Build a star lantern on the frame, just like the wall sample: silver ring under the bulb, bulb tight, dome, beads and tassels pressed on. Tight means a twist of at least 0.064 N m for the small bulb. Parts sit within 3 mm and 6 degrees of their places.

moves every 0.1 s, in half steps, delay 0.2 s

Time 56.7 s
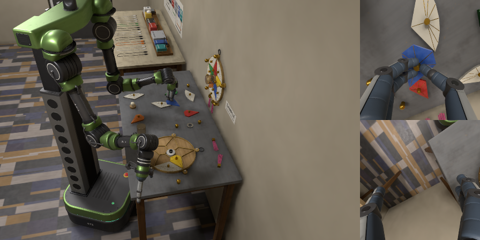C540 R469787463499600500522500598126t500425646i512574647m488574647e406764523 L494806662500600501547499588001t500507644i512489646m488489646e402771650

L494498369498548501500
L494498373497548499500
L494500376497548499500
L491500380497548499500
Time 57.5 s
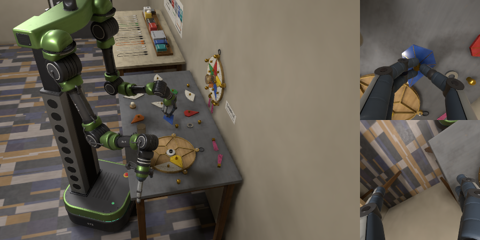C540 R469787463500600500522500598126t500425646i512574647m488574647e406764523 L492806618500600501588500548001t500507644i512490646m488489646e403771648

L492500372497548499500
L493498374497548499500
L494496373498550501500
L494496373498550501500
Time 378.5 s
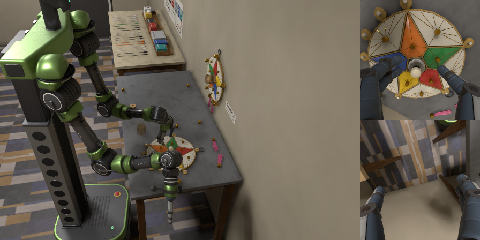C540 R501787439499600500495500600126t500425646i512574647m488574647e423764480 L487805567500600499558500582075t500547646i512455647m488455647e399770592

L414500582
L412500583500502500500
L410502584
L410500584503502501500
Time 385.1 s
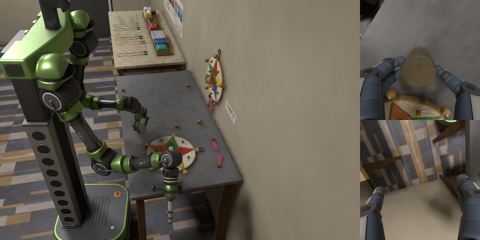C540 R500787439499600500495500600126t500425646i512574647m488574647e423764480 L449818603500600501560499580048t500532645i512466647m488468646e354767606

L511412491
L523404480
L547422454
L567450432
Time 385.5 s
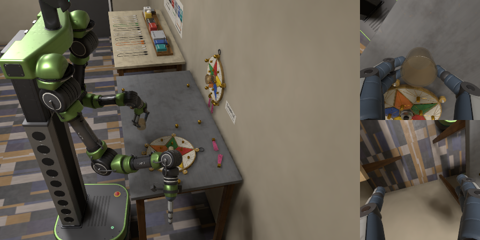C540 R500787439500600500495500600126t500425646i512574647m488574647e423764480 L451804602501600501560499580048t500532645i512466646m488468646e358768606

L582478419
L588492417
L586498418498500501500
L584500418498502501500
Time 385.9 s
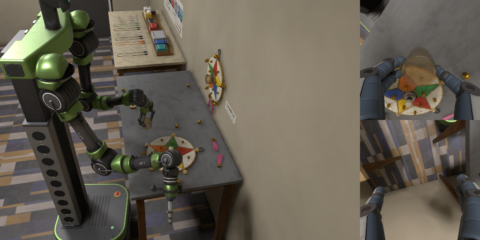C540 R501787439499600500495500600126t500425646i512574647m488574647e423764480 L464798589500600501560499580048t500532645i512466646m488468646e376771602

L584498418
L585494419
L586492421
L582494423
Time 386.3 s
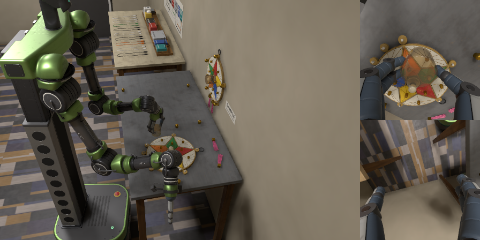C540 R500787439500600500495500600126t500425646i512574647m488574647e423764480 L479798575500600501561500579048t500532645i512466646m488468646e394770595

L572498429
L559502439
L546506452
L536508462
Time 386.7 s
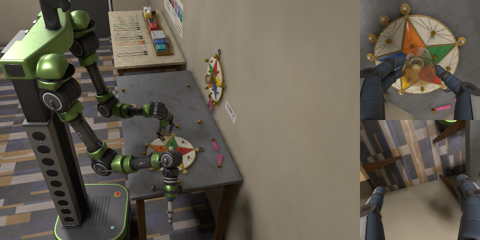C540 R501787439499600500495500600126t500425646i512574647m488574647e423764480 L492798562499600501561500579048t500532645i512466646m488468646e408766586

L523512477
L513514487
L505512497
hold
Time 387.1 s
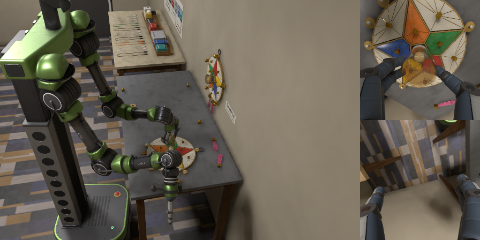C540 R500787439499600500495500600126t500425646i512574647m488574647e423764480 L498800557500600500561500579048t500532645i512466646m488468646e413764583

hold
L498500501
hold
hold
L497502502
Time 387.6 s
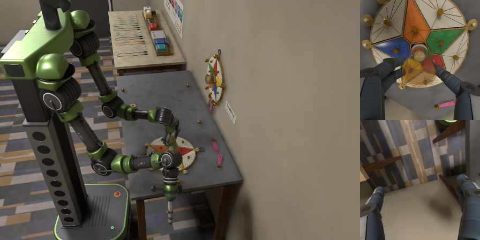C540 R500787439499600500495500600126t500425646i512574647m488574647e423764480 L498801557500600500561500579048t500532645i512466646m488468646e413764583

L497508502
L497512502
L497514502
L497514502
L497514502
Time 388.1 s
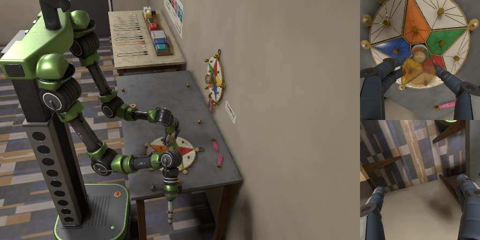C540 R500787439499600500495500600126t500425646i512574647m488574647e423764480 L498803557500600500561500579048t500532645i512466646m488468646e413764583

L499514503
L499512503
L499512503
L498512504t500482496i500517496m500516496
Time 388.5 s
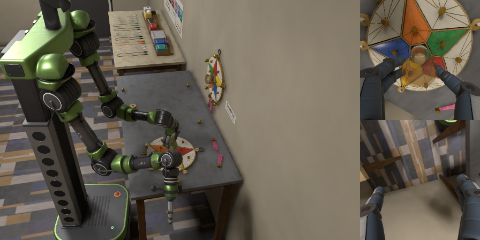C540 R501787439499600500495500600126t500425646i512574647m488574647e423764480 L498806557500600500561500579048t500532645i512466646m488468646e412765584

L498514504
L498514504
L499512503
L499512503
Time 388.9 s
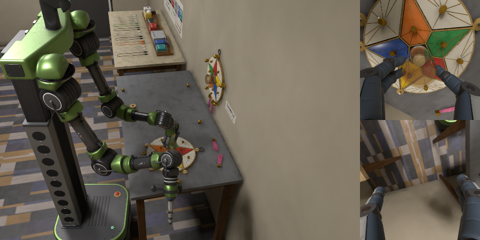C540 R501787439499600500495500600126t500425646i512574647m488574647e423764480 L498808557500600500561500579048t500533645i512467646m488468646e412765584

L498512501
L498512501
L498512501
L498512501
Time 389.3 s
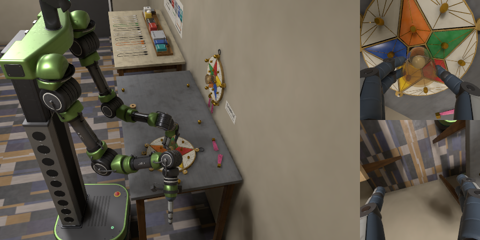C540 R501787439499600500495500600126t500425646i512574647m488574647e423764480 L498811557500600500561500579048t500533645i512467646m488468646e412765584

L497514499
L497514499
L497510499
hold
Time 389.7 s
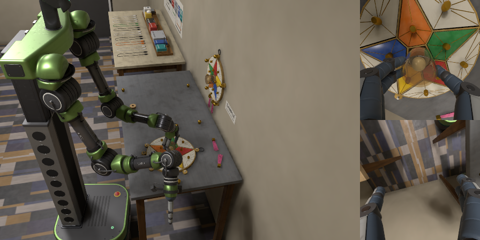C540 R501787439499600500495500600126t500425646i512574647m488574647e423764480 L498813557500600500561500579048t500533645i512467646m488468646e412765584

L498500501
hold
hold
hold
L498500501
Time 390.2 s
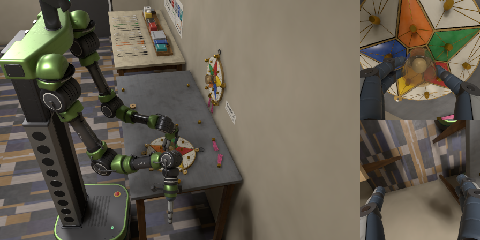C540 R501787439499600500495500600126t500425646i512574647m488574647e423764480 L498814557500600500561500579048t500533645i512467646m488468646e412765584

hold
L498502501
L498502501
L499504503
hold
L499502503
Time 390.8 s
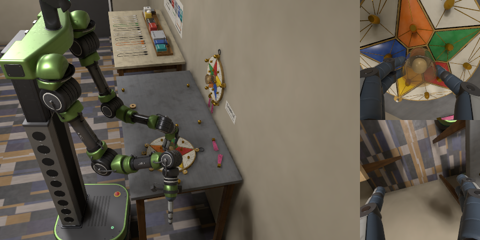C540 R501787439499600500495500600126t500425646i512574647m488574647e423764480 L498815557500600500561500579048t500533645i512467646m488468646e412765584

L498502501
hold
L497502502
L497502502
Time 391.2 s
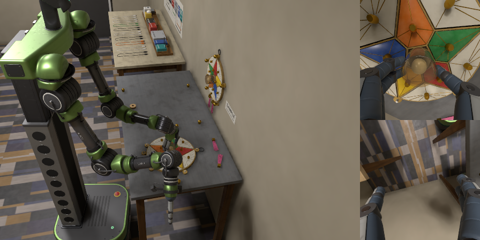C540 R500787439499600500495500600126t500425646i512574647m488574647e423764480 L498815557500600500561500579048t500533645i512467646m488468646e412765584

hold
L498502501
hold
L498504501
L498504501
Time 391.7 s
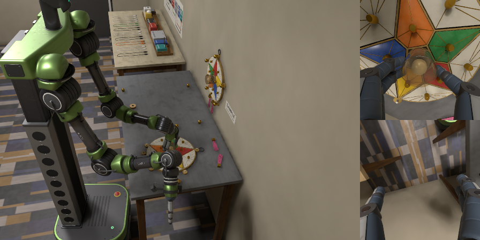C540 R500787439500600500495500600126t500425646i512574647m488574647e423764480 L498816557500600500561500579048t500533645i512467646m488468646e412765584

L498498501
hold
hold
hold
hold
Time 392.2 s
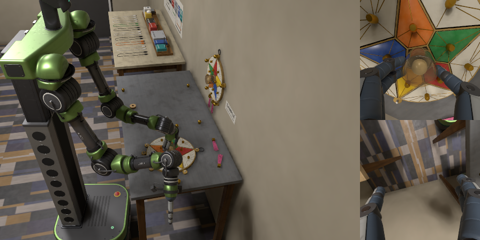C540 R501787439499600500495500600126t500425646i512574647m488574647e423764480 L498816557500600500561500579048t500533645i512467646m488468646e412765584

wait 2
L498502501
L498504501
L498508501
L498510501
hold
L498508501
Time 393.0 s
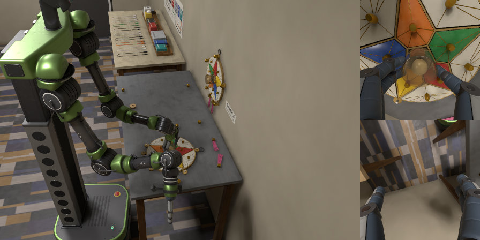C540 R500787439500600500495500600126t500425646i512574647m488574647e423764480 L498816557500600500561500579048t500533645i512467646m488469646e412765584

hold
L498506501
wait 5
L498504501
hold
hold
L497502502
hold
L498500504
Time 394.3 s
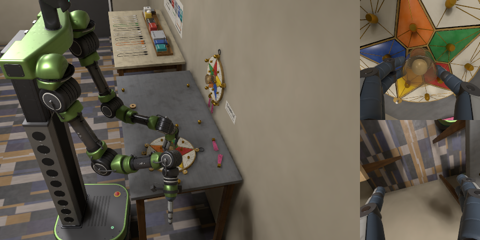C540 R501787439499600500495500600126t500425646i512574647m488574647e423764480 L498816557500600500561500579048t500533645i512467646m488469646e412765584

L499500503
hold
L498500501
L498498501
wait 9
L498496504
hold
hold
L498498501
hold
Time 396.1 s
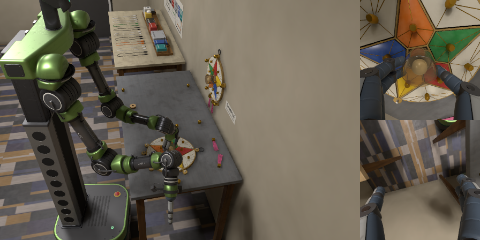C540 R501787439499600500495500600126t500425646i512574647m488574647e423764480 L498816557500600500561500579048t500533645i512467646m488469646e411765584

hold
hold
hold
hold
L498498504
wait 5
Lt500490499i500508499m500508499
L497500502t500501500i500501500m500501500
Lt500502500i500499500m500499500
Lt500503500i500497500m500497500
Lt500503500i500496500m500496500
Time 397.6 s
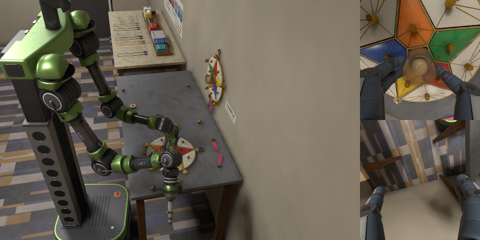C540 R500787439499600500495500600126t500425646i512574647m488574647e423764480 L498816557500600500561500579053t500536645i512465646m488467646e411765584

Lt500508500i500492500m500491500
Lt500511500i500490500m500488500
hold
Lm500494500
hold
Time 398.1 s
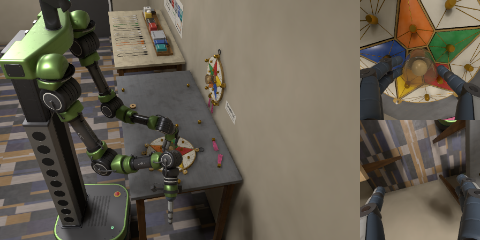C540 R501787439499600500495500600126t500425646i512574647m488574647e423764480 L498816557500600500561500579072t500545645i512456647m488456646e411765584

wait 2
Lt500501500i500499500m500499500
L499494503
L501484502
L499468503
L498454501
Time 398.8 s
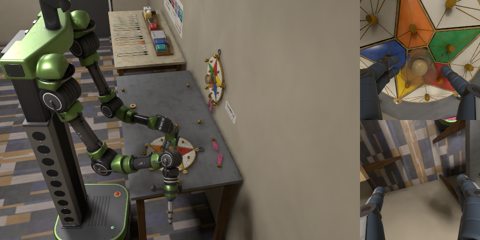C540 R500787439499600500495500600126t500425646i512574647m488574647e423764480 L498815557500600500561500579077t500548645i512454646m488454646e411765584

L499448503
L499454503
hold
hold
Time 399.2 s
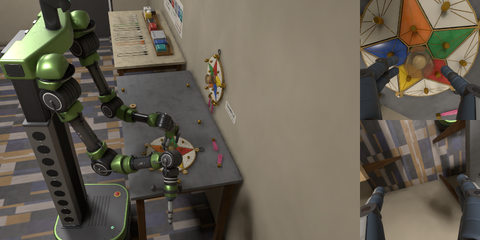C540 R500787439499600500495500600126t500425646i512574647m488574647e423764480 L498808557500600500561500579077t500548645i512454646m488454646e412765584

hold
hold
L498494513t500499500i500501500m500501500
L500492523t500495500i500504500m500505500
L502490543i500505500
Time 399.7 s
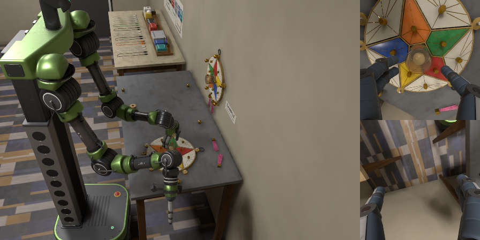C540 R501787439499600500495500600126t500425646i512574647m488574647e423764480 L498806557500600500561500579077t500548645i512454646m488454646e412765584

L505492560t500495500i500505500m500505500
L508494584t500495500i500505500m500505500
L509496602t500495500i500505500m500505500
L508498616t500495500i500505500m500505500
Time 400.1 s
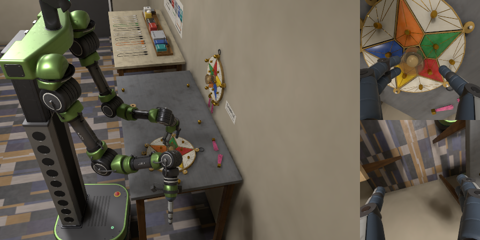C540 R500787439499600500495500600126t500425646i512574647m488574647e423764480 L499805564500600500561500579067t500543645i512458646m488458646e411766587

L509496620t500495500i500505500m500505500
L511498621t500495500i500505500m500505500
L510498619t500498500i500501500m500501500
L511500617t500492499i500506500m500506500
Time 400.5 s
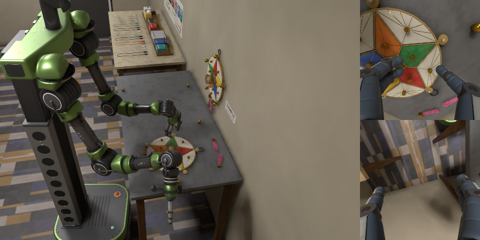C540 R500787439499600500495500600126t500425646i512574647m488574647e423764480 L501804584500600500561500579056t500537645i512464646m488464646e409767593

L510502615t500497500i500502500m500502500
L510508610t500490498i500508499m500508499
L508518604500498500500t500502501i500499500m500500501
L509530585i500499500m500499500
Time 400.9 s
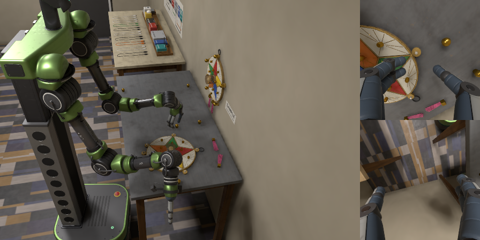C540 R500787439499600500495500600126t500425646i512574647m488574647e423764480 L504805606500600500561500579046t500531645i512468646m488468646e409767599

L507540563
L504544535
L500542516t500501500
L499534503
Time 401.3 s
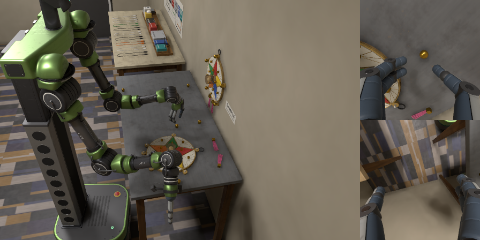C540 R501787439500600500495500600126t500425646i512574647m488574647e423764480 L505810618499600499560501580048t500533646i512468646m488468646e409767602

L499526498
L499516498
hold
hold
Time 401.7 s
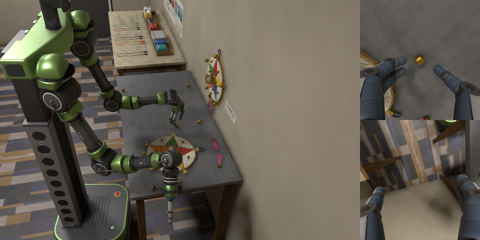C540 R500787439500600500495500600126t500425646i512574647m488574647e423764480 L505816619499600500560501580049t500533646i512468646m488467646e409767602

hold
Lt500499500
L498504501t500495499i500503500m500503500
L498510501501502497500t500499500i500500501m500500501
L498514501t500495499i500504500m500504500
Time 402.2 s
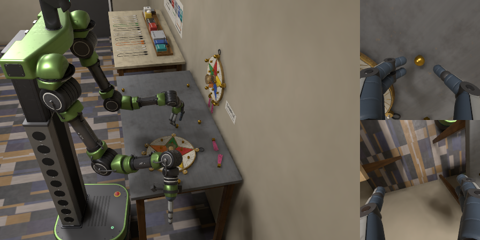C540 R500787439499600500495500600126t500425646i512574647m488574647e423764480 L505817619500600500560501580048t500533646i512468646m488468646e409767602

L498514501t500501500i500501500m500501500
L498512501
L498512501t500501500
L498512501t500499500i500501500m500501500
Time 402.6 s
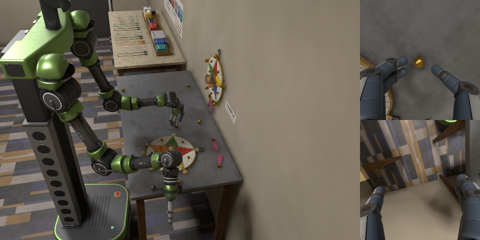C540 R500787439499600500495500600126t500425646i512574647m488574647e423764480 L506819619501600500561500579044t500531645i512470647m488470647e408768602

L498514501t500496500i500503500m500503500
L498512501t500499500i500501500m500502500
L498512501m500501500
L497512502
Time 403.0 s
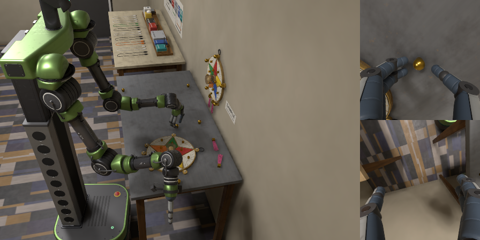C540 R500787439499600500495500600126t500425646i512574647m488574647e423764480 L506822619500600500561500579040t500529645i512472647m488472647e408768602

L496512500
L496508500
hold
L498500501
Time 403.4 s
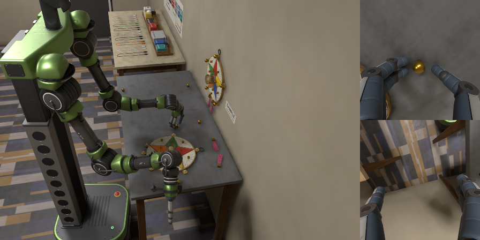C540 R500787439499600500495500600126t500425646i512574647m488574647e423764480 L505824619501600500561500579041t500530645i512471647m488472647e408768602

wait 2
Lt500496500i500505500m500505500
hold
Lt500496500i500505500m500505500
Lt500496500i500505500m500505500
Lt500496500i500505500m500505500
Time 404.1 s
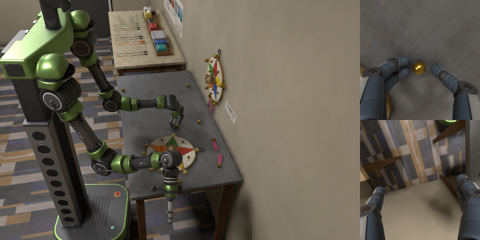C540 R500787439499600500495500600126t500425646i512574647m488574647e423764480 L505824619501600500561500579035t500527645i512475647m488475647e408768602

Lt500496500i500505500m500505500
Lt500496500i500505500m500505500
Lt500496500i500505500m500505500
Lt500496500i500505500m500505500
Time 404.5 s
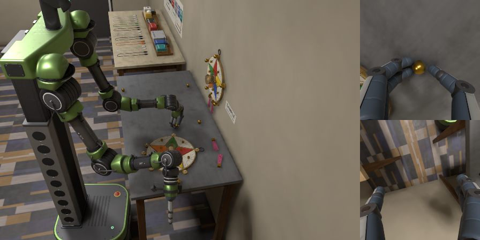C540 R500787439499600500495500600126t500425646i512574647m488574647e423764480 L505824619501600500561500579024t500522645i512481647m488481647e408768602

Lt500496500i500505500m500505500
Lt500501500i500505500m500505500
Lt500498499i500502499m500502499
Lt500492497i500505497m500505497
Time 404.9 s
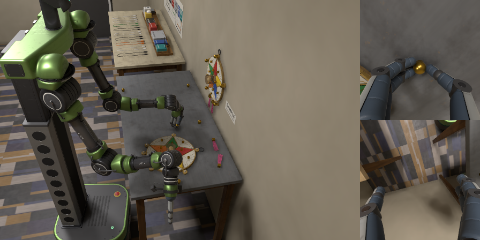C540 R500787439499600500495500600126t500425646i512574647m488574647e423764480 L505824619501600500561500579018t500519646i512485647m488485647e408768602

Lt500486494i500508496m500508496
Lt500486494i500509496m500509496
Lt500487496i500509497
Lm500510497
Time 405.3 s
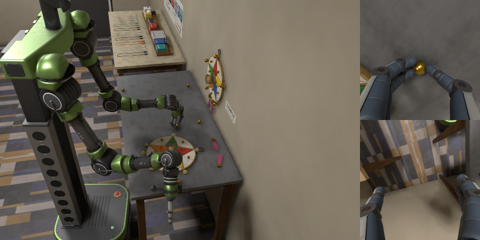C540 R501787439499600500495500600126t500425646i512574647m488574647e423764480 L505824619501600500561500579015t500517644i512486646m488486646e408768602

Lt500489497
Lt500489496
hold
hold
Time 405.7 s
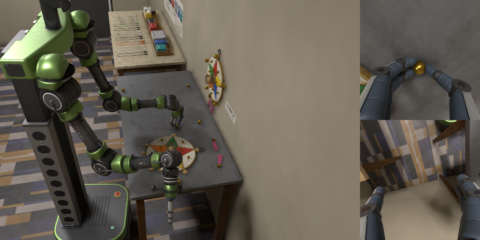C540 R500787439499600500495500600126t500425646i512574647m488574647e423764480 L505824619501600500561500579015t500517644i512485646m488485646e408768602

hold
L498486501
L497470499
L497452495
L493442481
L488446449
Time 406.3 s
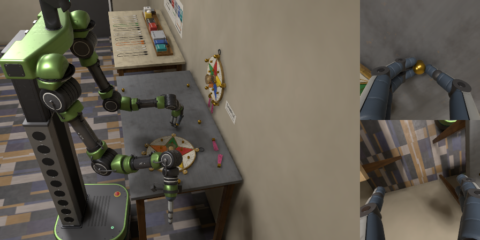C540 R501787439499600500495500600126t500425646i512574647m488574647e423764480 L505820619501600500561500579015t500517644i512485646m488485647e407768602

L482460418
L479480406
L479496410499498503500
L482510431
